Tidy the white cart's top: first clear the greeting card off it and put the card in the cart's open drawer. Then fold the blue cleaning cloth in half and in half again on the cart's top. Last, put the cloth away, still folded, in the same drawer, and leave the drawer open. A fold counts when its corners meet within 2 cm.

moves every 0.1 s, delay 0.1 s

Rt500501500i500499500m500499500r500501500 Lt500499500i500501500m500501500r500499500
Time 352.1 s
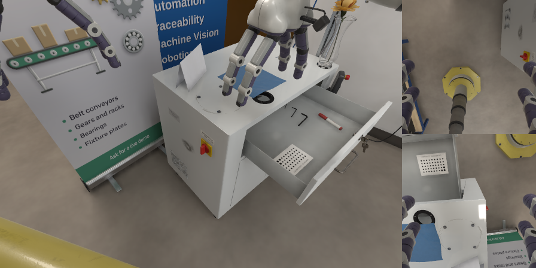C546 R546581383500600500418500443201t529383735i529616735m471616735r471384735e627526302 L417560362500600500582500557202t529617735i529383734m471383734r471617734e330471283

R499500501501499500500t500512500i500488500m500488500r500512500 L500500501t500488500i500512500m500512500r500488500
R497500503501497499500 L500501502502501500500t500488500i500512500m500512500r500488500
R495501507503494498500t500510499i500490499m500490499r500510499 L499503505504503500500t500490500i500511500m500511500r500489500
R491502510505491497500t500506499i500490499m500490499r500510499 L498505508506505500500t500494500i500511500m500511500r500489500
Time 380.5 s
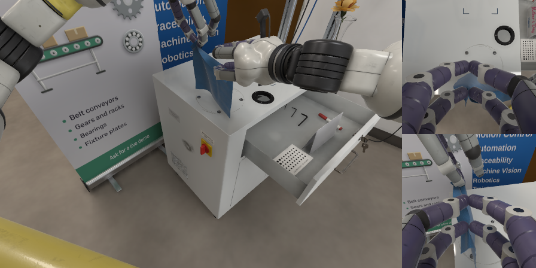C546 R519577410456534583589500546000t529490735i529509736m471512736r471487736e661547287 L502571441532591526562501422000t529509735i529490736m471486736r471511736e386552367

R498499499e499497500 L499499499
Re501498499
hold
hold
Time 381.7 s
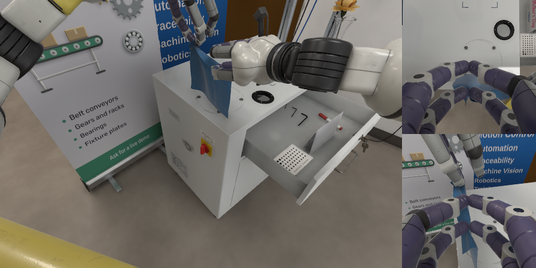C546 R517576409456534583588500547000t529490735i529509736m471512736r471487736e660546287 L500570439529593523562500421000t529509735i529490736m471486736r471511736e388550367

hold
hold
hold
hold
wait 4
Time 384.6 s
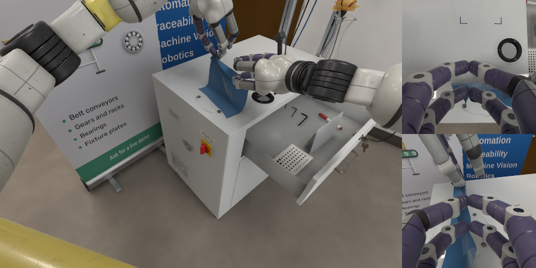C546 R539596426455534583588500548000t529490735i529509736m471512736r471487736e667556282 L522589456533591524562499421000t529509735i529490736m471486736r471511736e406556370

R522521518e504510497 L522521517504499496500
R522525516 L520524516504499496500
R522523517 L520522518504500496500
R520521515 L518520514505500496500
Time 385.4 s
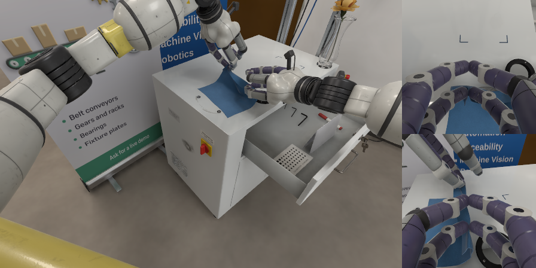C546 R552614436455534582588500548000t529490735i529509736m471512736r471487736e669566280 L534607466544582536563501422000t529509735i529490736m471486736r471511736e409570370

R488505490 L478511482512502484500
R487505490 L477512481511501483500
R488504492 L478511483510502483500
R488505491 L479511483510502485500
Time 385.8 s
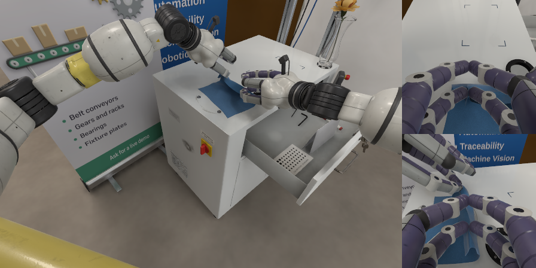C546 R547615432456534583588500547000t529490735i529509736m471512736r471487736e668571281 L526611459560563550563501422000t529509735i529490736m471486736r471511736e379588364

R491504493e499516499 L484509487508502488500m500525489
R494502496e499515499 L490506490505502492500
L496503495502501496500
hold
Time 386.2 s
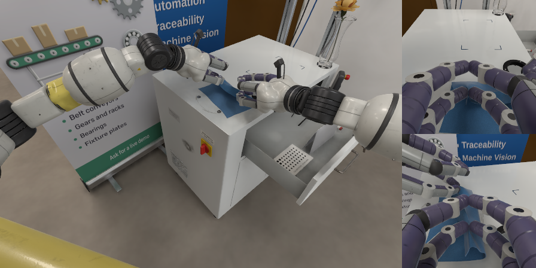C546 R544617430456535583588500547000t529490735i529509736m471512736r471487736e667576281 L520613455569548555562500422000t529509735i529490736m471486736r471511736e362600355

R499500500 L500500499500501499500
hold
L499500500500500500500
hold
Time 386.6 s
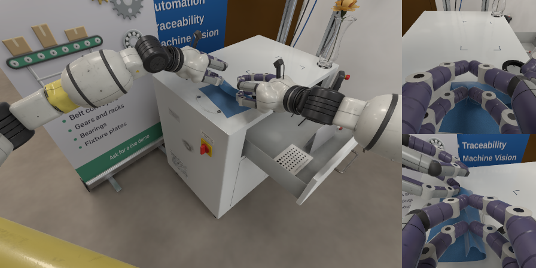C546 R544617430456534583588500547000t529490735i529509736m471512736r471487736e668577280 L520613455570547554562500421000t529509735i529490736m471486736r471511736e361601354

hold
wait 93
R499500499 L500501500
R495501498500501500500 L496502500500501499500
R489502496499502499500 L492504499501502498500
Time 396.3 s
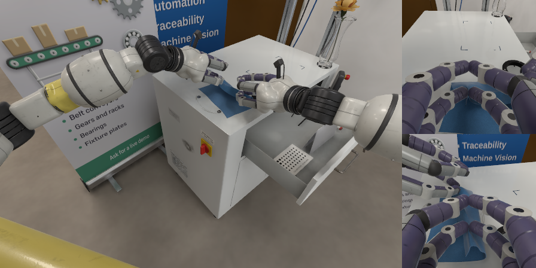C546 R544617429456534583588500547000t529490735i529509736m471512736r471487736e667577281 L520613455569547555562500421000t529509735i529490736m471486736r471511736e361601354

R481503493499503499500 L486506499502503497500
R475502491498504499500 L482508498503504497500
R474503491498505499500 L481509498503505496500
R473503491498505499500 L480509499503506496500
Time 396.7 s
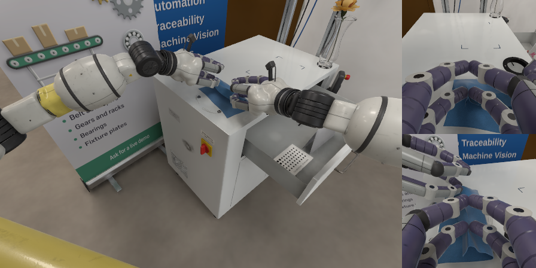C546 R537618427459536584590500544000t529490735i529509736m471512736r471487736e663580284 L515615454573543553559500419000t529509735i529490736m471487736r471511736e354602350

R473505491498505499500 L480509499502505496500
R474504490498505499500e479506515 L482509498502505496500
R480505492499504499500e482505512 L485510497502504496500
R488508493499503499500e489504507 L491511495501503497500
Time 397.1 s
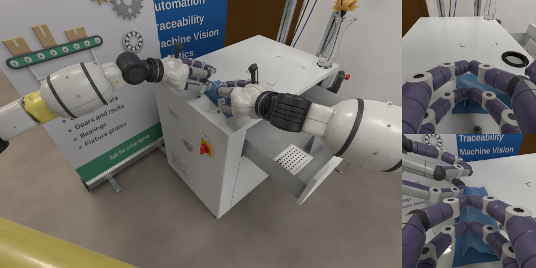C546 R526620423466540585593500537000t529490735i529509736m471512736r471487736e655583290 L507619453579537549553500415000t529509735i529490736m471487736r471511736e345603345

R498512495 L499513493
R505513496 L504513491
R508511498 L505512492
R506508499 L503508494
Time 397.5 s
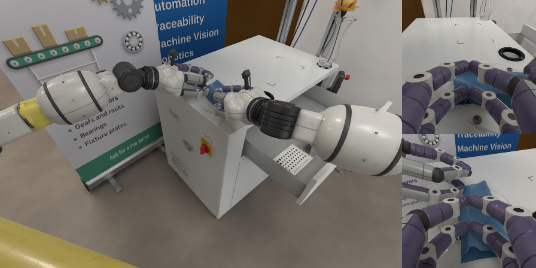C546 R524624421469541586594500534000t529490735i529509736m471512736r471487736e653586291 L506624450581534547550499413000t529509735i529490736m471487736r471511736e342605342

L501503497
hold
hold
hold
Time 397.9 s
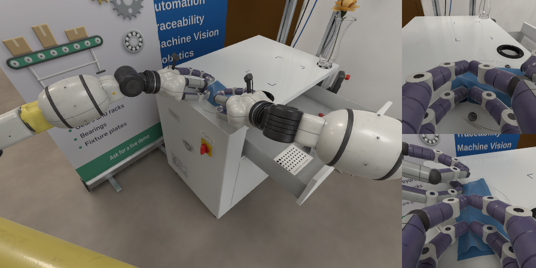C546 R525626420468541586594500535000t529490735i529509736m471512736r471487736e654588290 L506626449581534547550499414000t529509735i529490736m471487736r471511736e342606341

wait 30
Rt500513493i500479489m500478489r500521490 L499501501t500486493i500522489m500522490r500478489
R501500499t500501496i500494494m500493494r500507494 L499502503t500499496i500507494m500508494r500493494
Rt500488499i500513498m500511498r500490498 L498502504t500511499i500488498m500490498r500511498
Rt500486500i500521500m500518499r500482500 L498501504t500512499i500480499m500483499r500519499
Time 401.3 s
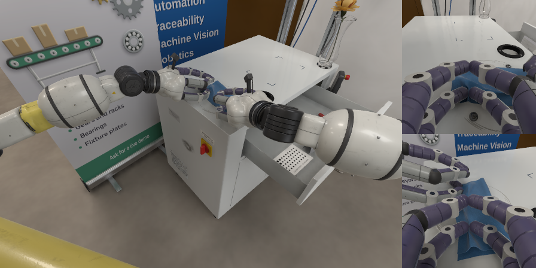C546 R525626420468541586594500535000t529488733i529510734m471513734r471487734e654588290 L506626449581534547550499413000t529511734i529490734m471487734r471512735e342606341

Rt500483502i500520502m500520501r500480502 L497501505t500516501i500481501m500480501r500521501
R500500499m500511501r500489501 L497501505t500513501m500483502r500517501
Rr500492501 L498501504m500488501r500511500
L498501503t500503500m500492501r500506500
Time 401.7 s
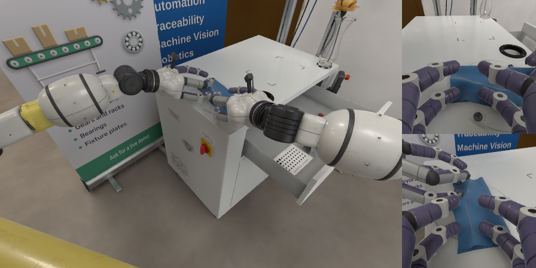C546 R525626420468541586594500535034t529470735i529530735m471531734r471470734e654588290 L505627451581534547550499413034t529529735i529470734m471468734r471534734e342606342

R500502500r500496501 L499501503
Rm500499500 L499501502m500498501r500500501
Lm500499501r500498501
R500501500 L500500501m500501501r500497500
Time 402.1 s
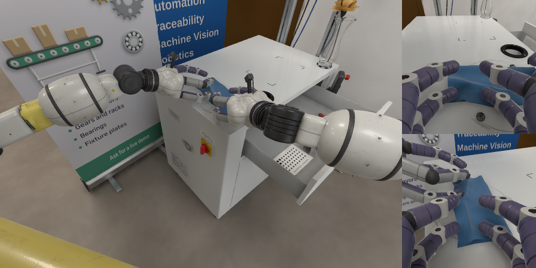C546 R525626420468541586594500535035t529470735i529531735m471531734r471469734e655588289 L504626452581534547550500413035t529531734i529470734m471464734r471537735e342606342

R500498500 L500497501500500500500r500496500
R500494500 L500493500m500502501r500496500
R501486499 L500485500m500503500r500496500
R503479498499501500500r500502500 L500479499500500501500m500504499
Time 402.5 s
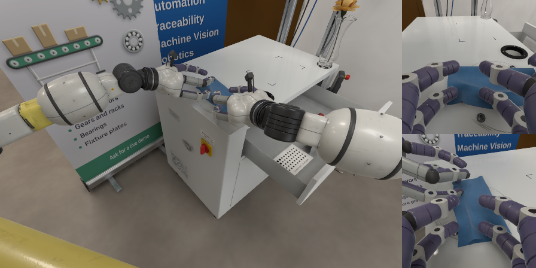C546 R526624420468541586594500535035t529470735i529531735m471531734r471467735e655587289 L504625452581534547550500414035t529531734i529470734m471466735r471533735e342605342

R508476494497503500500e503478502 L500477497499500503500
R515477489495505500500e506474500 L500479495498500504500
R524480483492508500500r500501500e509475497 L500482494496500506500
R532483478489511501500e511472495 L500486491495500508500
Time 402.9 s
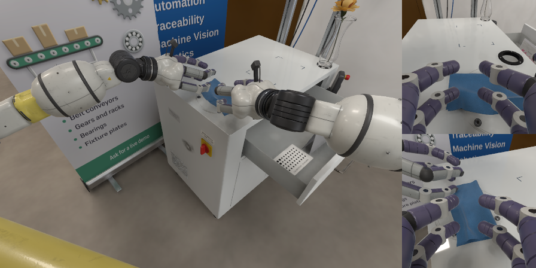C546 R531615416473545585596502529035t529469735i529531735m471530734r471468735e657579289 L504616451580539547550500414035t529531734i529470734m471469734r471531735e342601344

R536485475488513500500 L500488489495500509500
R539486473487514500500 L500491488494501509500
R539488473486514500500 L500492489493501510500
R540487474486514499500 L501493488493500511500
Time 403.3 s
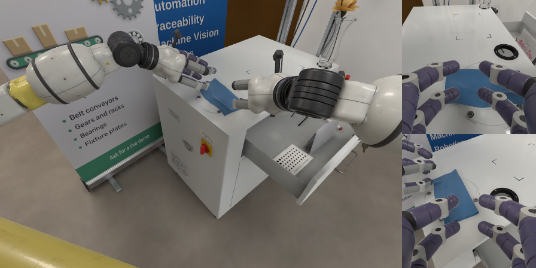C546 R547609404487558581599507511035t529469735i529531735m471530734r471469735e663569286 L503611446574552543550500414035t529531734i529470734m471469734r471531735e344594347

R538487474486514499500e506472496 L501493485493500513500
R537487474486514499500e505472495 L500495483491501515500e510484510
R537487476486513499500 L500496483490501516500e525474519
R535490477486513499500 L501499482489500517500
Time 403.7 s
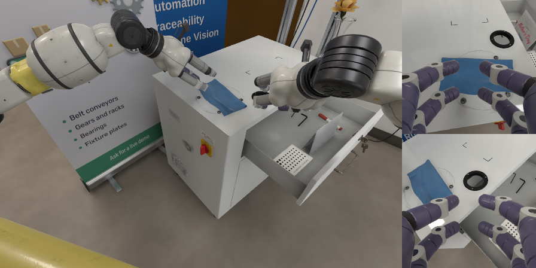C546 R564604392500571570599508491035t529469735i529531735m471530734r471469735e668559282 L502610439563568537550500414035t529531734i529470734m471469734r471531735e349586352

R537487478487514500500 L502497483490500518500
R536489476487513500500 L501498481490501518500
R536488476487513499500 L501499481489500518500
R535490478487512499500 L502499482489500517500
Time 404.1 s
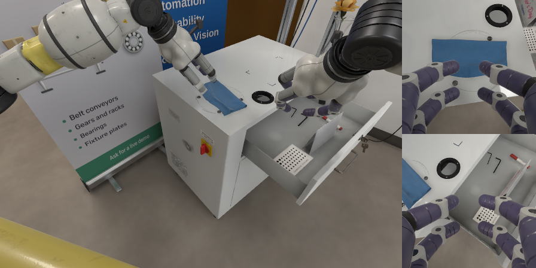C546 R579599381510582556596507472035t529469735i529531735m471530734r471469735e671553277 L501610431545585526550500413035t529531734i529470734m471469734r471531735e360575360

R532490480488511499500 L501499484491500516500
R527492483490510499500 L501498486492500514500
R519494488493508499500 L501499489494500510500
R511496493495505499500 L501500494496500507500
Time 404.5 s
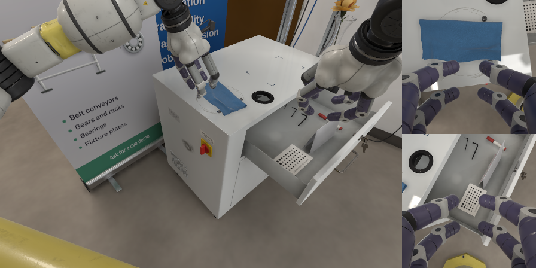C546 R592596372517589541591502458035t529469735i529531735m471530734r471469735e673548274 L501610423527595515550500414035t529531734i529470734m471469734r471531735e374566365

R506498496
L501500499
hold
hold
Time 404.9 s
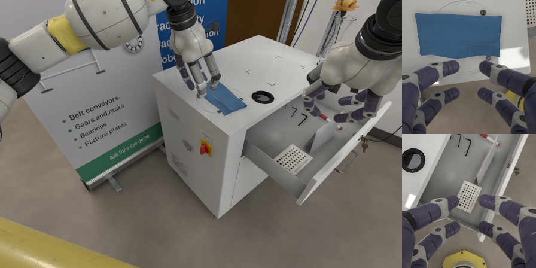C546 R594595370518591538590501455035t529469735i529531735m471530734r471469735e674547274 L501610422523597513550500414035t529531734i529470734m471469734r471531735e378564366

L506504506499500502500
L513509513497499504500
L521515522496499507500
L526519528496499509500
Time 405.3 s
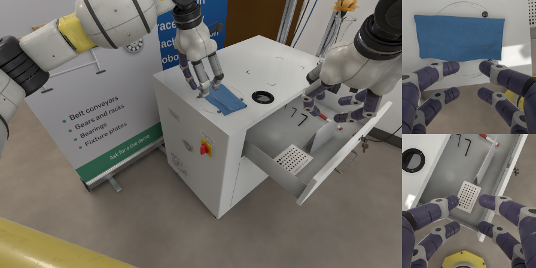C546 R594595370519591538589500455035t529469735i529531735m471530734r471469735e673546274 L504612426519598510551499414035t529531734i529470734m471469734r471531735e384563367

L529521529496498509500
L528521529497498509500
R500500500 L527522529498498509500
L523522524500498508500
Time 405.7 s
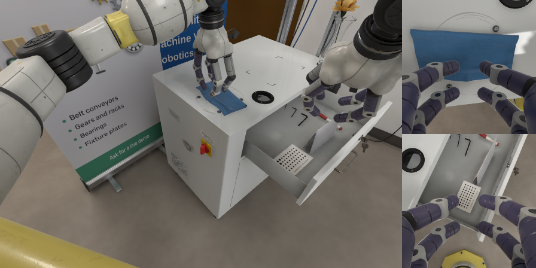C546 R594595370519591537589500455035t529469735i529531735m471530734r471469735e673546274 L515621438506600500552496415035t529531734i529470734m471469734r471531735e412561370

L515523515502499505500
L506522507504499503500
L501517503
L501509501503500500500
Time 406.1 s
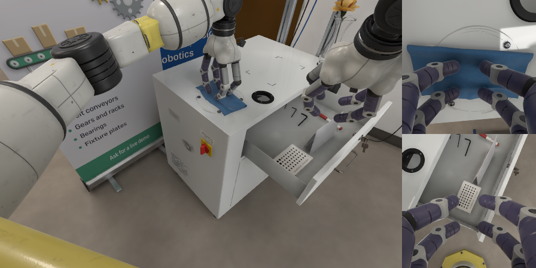C546 R594595370519591538589500455035t529469735i529531735m471530734r471469735e674547274 L520631443500600498554498416035t529531734i529470734m471469734r471531735e433561368

L500503500
R500500500
hold
L500503501
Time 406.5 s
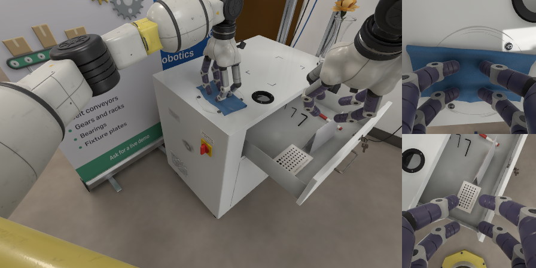C546 R594595370519591538589500455035t529469735i529531735m471530734r471469735e674547274 L520632443500600500554500416035t529531734i529470734m471469734r471530734e431562368

Lt500496500i500504500m500505500r500495500
hold
Lt500496500i500504500r500495500
Lt500496500i500504500m500504500r500496500
Lt500496500i500504500m500504500r500496500
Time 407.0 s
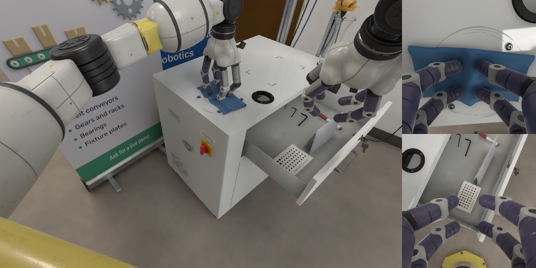C546 R594595370519591538589500455035t529469735i529531735m471530734r471469735e673547274 L520632443500600500554500416027t529527734i529474734m471473734r471526734e431562368

Lt500496500i500504500m500504500r500496500
Lt500496500i500504500m500504500r500496500
Lt500496501i500504501m500504501r500496501
Lt500496501i500504501m500504501r500496501
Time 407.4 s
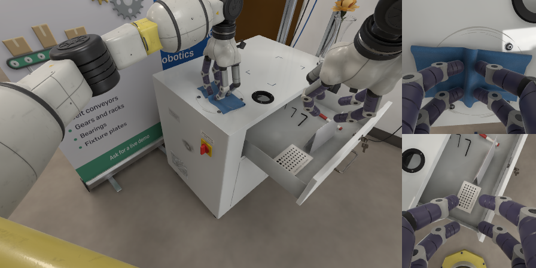C546 R594595370519591538589500455035t529469735i529531735m471530734r471469735e673547274 L520632443500600500554500416017t529521734i529478734m471478734r471521734e431562368

Lt500496500i500504500m500504500r500496500
Lt500495500i500505500m500506500r500495500
Lt500495500i500505500m500505500r500495500
Lt500495500i500505500m500505500r500495500
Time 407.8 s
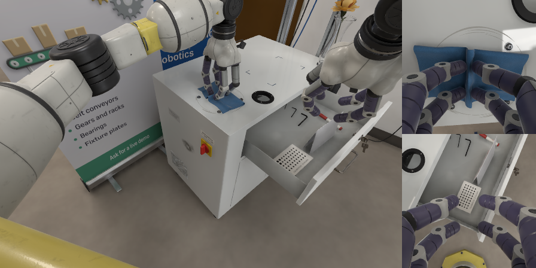C546 R594595370519591538589500455035t529469735i529531735m471530734r471469735e673547274 L520632443500600500554500416006t529515734i529483734m471483735r471516735e431562368

Lt500495500i500505500m500501499r500499499
Lt500494500i500506500
Lt500498499i500503499m500503499r500497499
Lt500491495i500513494m500514495r500486495
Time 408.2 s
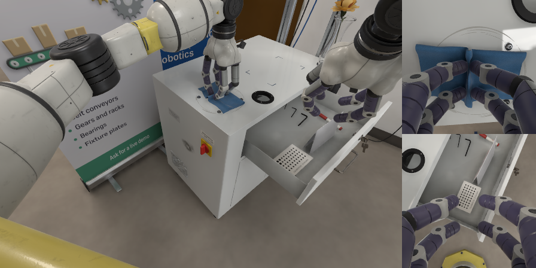C546 R594595370519591538589500455035t529469735i529531735m471530734r471469735e673547274 L520631443500600500554500416001t529512736i529486736m471483735r471516735e431562368

Lt500484492i500523489m500524490r500476490
Lt500479490i500530486m500530487r500470486
hold
hold
hold
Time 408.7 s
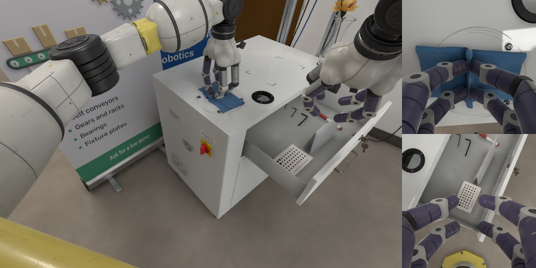C546 R594595370519591538589500455035t529469735i529531735m471530734r471469735e673547274 L520632443500600500554500416000t529512735i529486735m471487734r471513734e430562368

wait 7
L499500500
L499495501
L499486502
L498477503
L498470503
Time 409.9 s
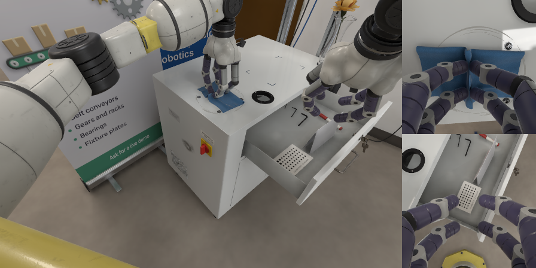C546 R594595370519591538589500455035t529469735i529531735m471530734r471469735e673547274 L520629444500600500554500416000t529512735i529486735m471488734r471513734e431561368

L497468503
L498466503
L497467503
L494469505500499501500
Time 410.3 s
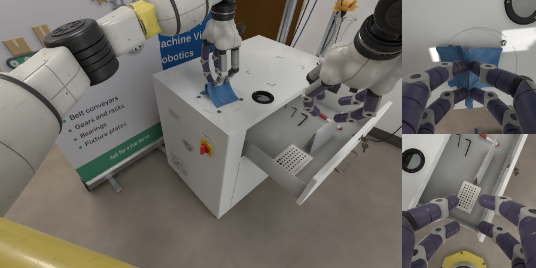C546 R594595370519591538589500455035t529469735i529531735m471530734r471469735e673547274 L519615445500600500554500416000t529512735i529486735m471488734r471513734e433553367

L491473507500497501500
L488478509500495500500
L487484509500494500500
L489491508501495500500
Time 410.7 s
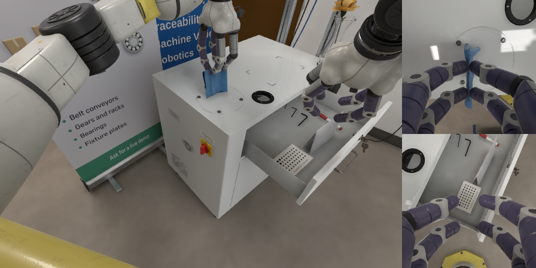C546 R594595370519591538589500455035t529469735i529531735m471530734r471469735e673547274 L515603448500600500557499418000t529512735i529486735m471488734r471513734e434546366

L493495505501496501500
L496498503
hold
L500501500
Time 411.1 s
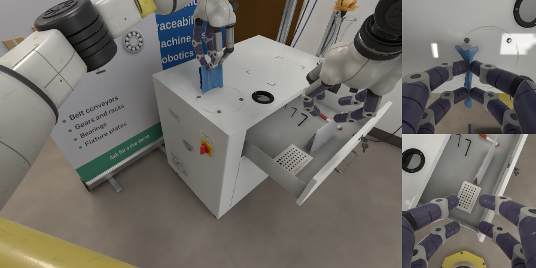C546 R594595370519591538589500455035t529469735i529531735m471530734r471469735e673547274 L512600451500600500562500421000t529512735i529486735m471488734r471513734e434544366

hold
hold
hold
hold
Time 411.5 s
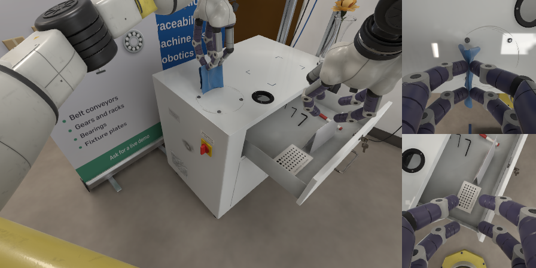C546 R594595370519591538589500455035t529469735i529531735m471530734r471469735e673547274 L512601451500600500562500421000t529512735i529486735m471488734r471513734e434544366

hold
hold
hold
hold
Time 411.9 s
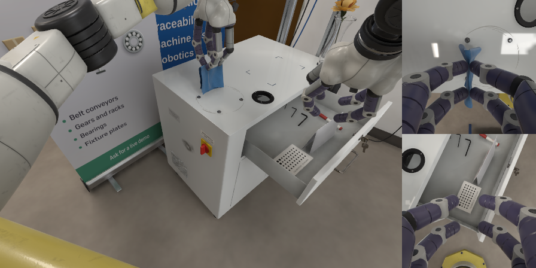C546 R594595370519591538589500455035t529469735i529531735m471530734r471469735e673547274 L512601451500600500562500421000t529512735i529486735m471488734r471513734e434544366

hold
hold
hold
hold
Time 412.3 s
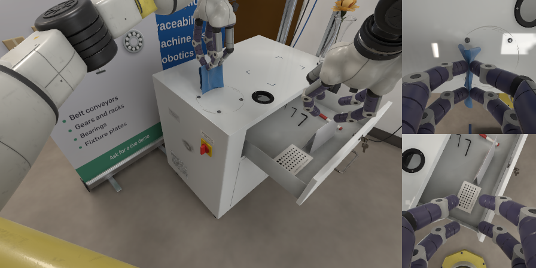C546 R594595370519591538589500455035t529469735i529531735m471530734r471469735e673547274 L512601451500600500562500421000t529512735i529486735m471488734r471513734e434544366

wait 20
L501503499
L503508497
L506515492
L510519488
L514519482
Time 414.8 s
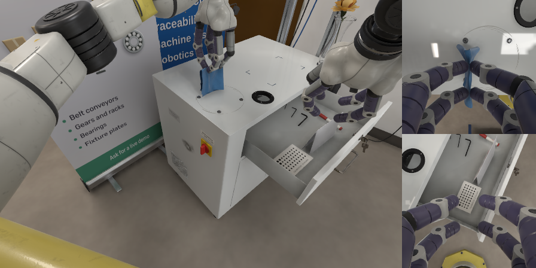C546 R594595370519591538589500455035t529469735i529531735m471530734r471469735e673547274 L513604449499600500562501421000t529512735i529486735m471488734r471513734e433546367

L518519478
L520518475
L520517475
L520517475
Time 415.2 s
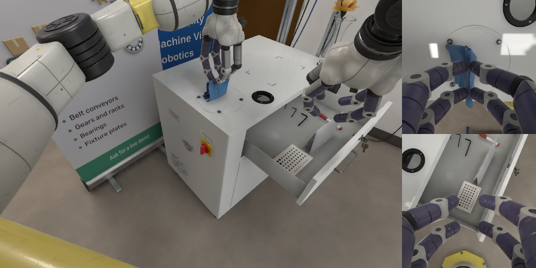C546 R594595370519591538589500455035t529469735i529531735m471530734r471469735e673547274 L520612440499600501562502421000t529512735i529486735m471488734r471513734e430552368

L520518475
L519518476
L519519476
L518518477
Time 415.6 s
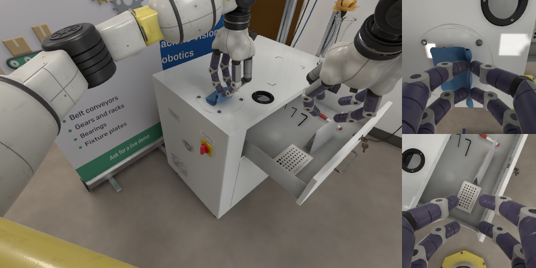C546 R594595370519591538589500455035t529469735i529531735m471530734r471469735e673547274 L529620429499600501562502421000t529512735i529486735m471488734r471513734e430557368

L518516478
L517513479
L516512480
L514509482
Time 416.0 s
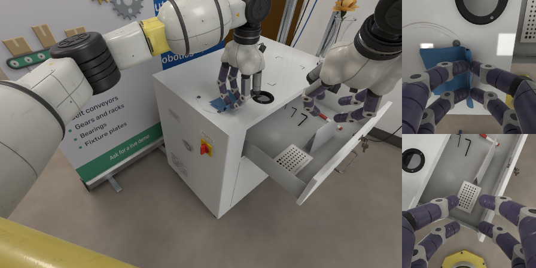C546 R594595370519591538589500455035t529469735i529531735m471530734r471469735e673547274 L536627419499600501562501421000t529512735i529486735m471488734r471513734e432561368

L513507484
L509504489
L505503493
L502502497
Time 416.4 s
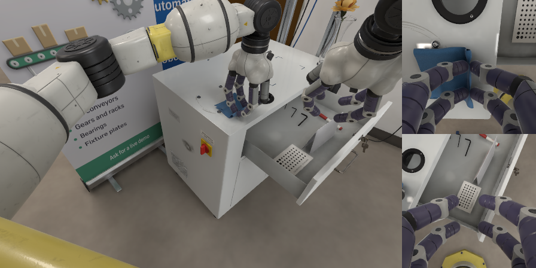C546 R594595370519591538589500455035t529469735i529531735m471530734r471469735e673547274 L542630412499600501562501421000t529512735i529486735m471488734r471513734e434563367

L501501499499500499500
hold
hold
hold
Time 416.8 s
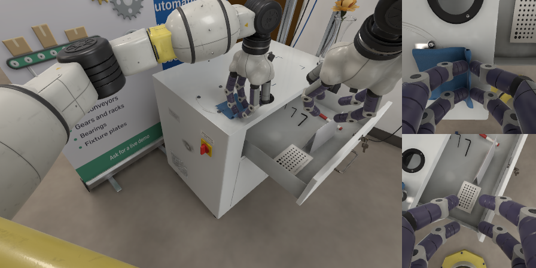C546 R594595370519591538589500455035t529469735i529531735m471530734r471469735e673547274 L542631412500600500562500421000t529512735i529486735m471488734r471513734e434564367

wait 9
Rt500499500m500501500
Rt500498500i500502500m500502500r500498500 Lt500484492i500524488m500521490r500477489
Lt500500497i500506495m500504496r500495496
Lt500516499i500487499m500485500r500514499
Rm500501500 Lt500520500i500481500m500480501r500519500
